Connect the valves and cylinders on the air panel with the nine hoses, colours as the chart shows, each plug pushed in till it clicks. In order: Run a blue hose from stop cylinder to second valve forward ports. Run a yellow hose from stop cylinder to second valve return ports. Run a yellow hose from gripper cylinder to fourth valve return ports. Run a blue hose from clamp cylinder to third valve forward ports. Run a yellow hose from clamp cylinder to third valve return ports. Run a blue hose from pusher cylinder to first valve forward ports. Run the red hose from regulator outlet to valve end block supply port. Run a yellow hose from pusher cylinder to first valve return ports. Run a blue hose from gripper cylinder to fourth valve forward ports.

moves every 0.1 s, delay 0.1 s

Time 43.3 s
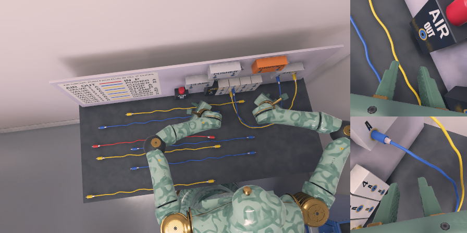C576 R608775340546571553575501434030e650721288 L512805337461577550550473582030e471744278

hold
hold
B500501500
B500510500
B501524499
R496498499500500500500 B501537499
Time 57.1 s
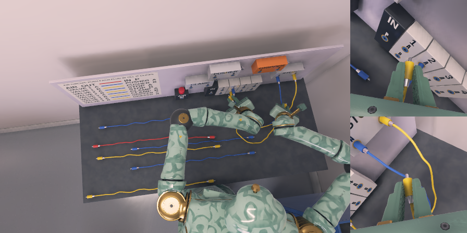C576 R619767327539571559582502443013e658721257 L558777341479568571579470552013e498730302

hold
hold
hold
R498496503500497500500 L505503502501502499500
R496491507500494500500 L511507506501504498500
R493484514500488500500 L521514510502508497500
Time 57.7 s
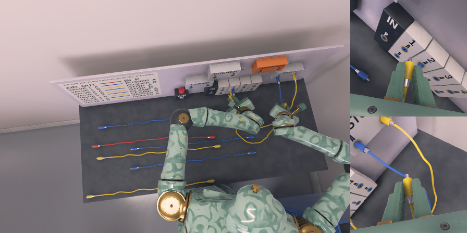C576 R619767328538571559583502445013e658721257 L559777341480567571580469552013e498731302

R490479520501483500500 L529520514503511495500
R488476523501481500500 L534523515504513494500
R488475523501481500500 L534523515504513494500
R488476523501481500500 L532523515504513494500
R488478521501481499500 L529523512504513494500
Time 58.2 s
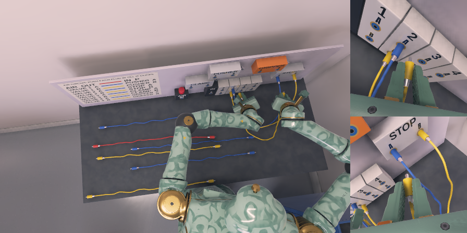C576 R614756339519571567596501471013e659721256 L574788349499565576585460535013e504741300

R489478517501480499500 L529525502503513494500
R491479513501481500500 L528527493501512495500
R491486518501483500500 L527528497500510496500
R491495524501486500500 L523527507499508496500
R493501522501492500500 L515521511
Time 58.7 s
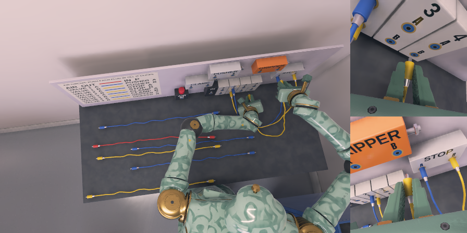C576 R608746349496571570600500506013e657721258 L590802351521561576586452515013e510749297

R497503514 L506510510500502499500
R499502505 L501502505
R499500500500500500500
hold
L500500499
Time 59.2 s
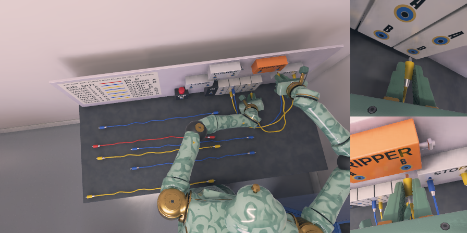C576 R606747356491571570599500513013e654723261 L594808355525561575586450512013e514752295

hold
hold
R501499499 L501499499
L502500499
R501499499 L502500499
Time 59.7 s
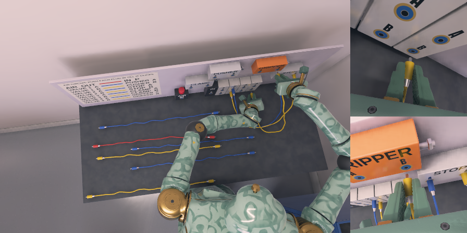C576 R607747356491571570599500513013e654723261 L594808355525561575586450512013e514752295

hold
hold
hold
R499499501 L499499501
R499499503 L499499503500501500500
R499498503 L498498505
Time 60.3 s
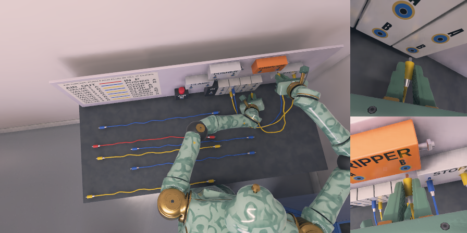C576 R607747357491571570599500513013e653723261 L595808355526561575586450511013e515752295

R499498503 L498498505
R498499504 L499498505
R498499505 L500499505
R499499505 L499499505
R499500505 L499500506
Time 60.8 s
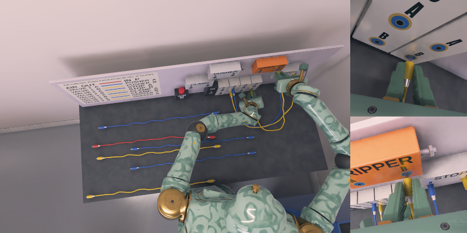C576 R607746359491571570599500513013e652723262 L594808358526562574586450511013e515752295

R498500507 L499500507
R498500508 L499500508
R498500509 L499500510
R498500510 L498500513
R498500511 L499500512
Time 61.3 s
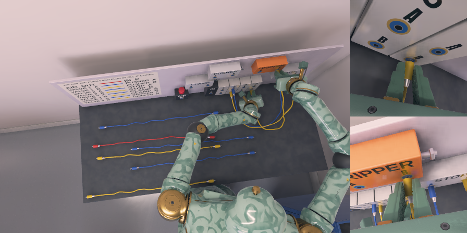C576 R606746360491572569599500513013e649723264 L594808359526562574586451512013e516752294

R498500508 L499500510
R499500503 L500500504502500500500e501497500
R499500501 L500500501
R500500499 L500499499
R499500498
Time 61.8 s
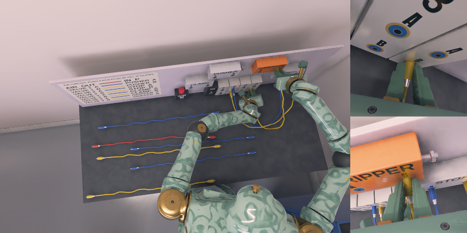C576 R606746361491571570599500513013e649723264 L594808360526561574586450511013e516751295

L500499499
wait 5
L500499498
hold
hold
R499500498499499500514 L500499498500500500514
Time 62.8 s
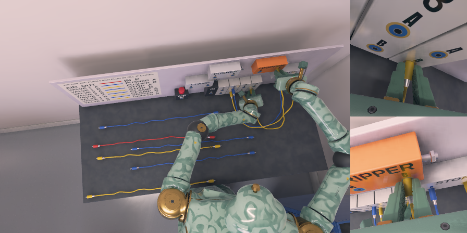C576 R606746361491570571599500513013e650723263 L594808360526561575586450511013e516751295

hold
hold
hold
R501498498 L499499499
R501494495 L498496495
R501489489500501500500 L495489489
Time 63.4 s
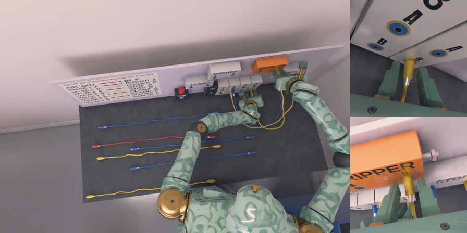C576 R606746360490571570599500514027e650723263 L594808360526561575586450511027e515751295

R502483479500503500500 L487479482500498500500
R502482472500507500503 L478470479499495501503
R499490470500512500500 L468465485498490503500
R497500471500517500500e503483494 L460464493498486505500e480478508
R497508475499519500500 L456469497497485505500e481478507
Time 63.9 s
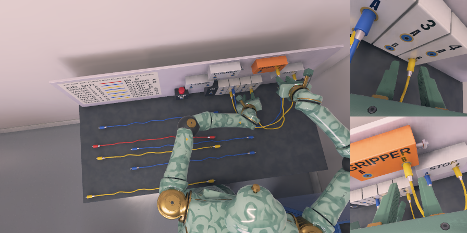C576 R606740347500570571600500500030e656716258 L582794351517563576586453521030e502743300

R497512477499520500500 L453474496497484505500
R496518479499519500500 L451484492497484506500
R496523481499519500500 L448491489497484506500
R495528483499520500500 L446500486496484505500
R495531484499519499500 L444506484496483505500
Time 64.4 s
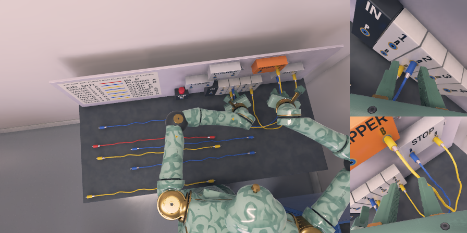C576 R605749336525571566593501464030e650712261 L556784347490567573580462546030e489737302

R496532486499519499500 L443511482496483505500e475492499
R496532487499518500500 L447512482495485505500
R496528488500515500500 L453510485496487504500
R497523491500512500500 L461509488496489503500
R498515494499508500500 L475506492497492503500
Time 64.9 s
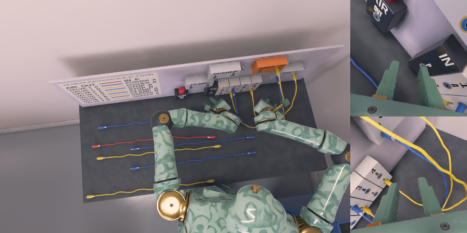C576 R602765330544571556578500438030e641712267 L530789339468570564568470567030e478734302

R499509497499504500500 L487503496499495502500
R501503499500502500500 L495501498
R500500499
hold
hold
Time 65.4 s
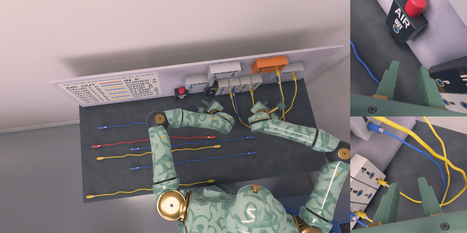C576 R602769329548571551573500431030e638713268 L523791337462571560564473572030e474733301

hold
hold
L499499501
hold
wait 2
B499504502
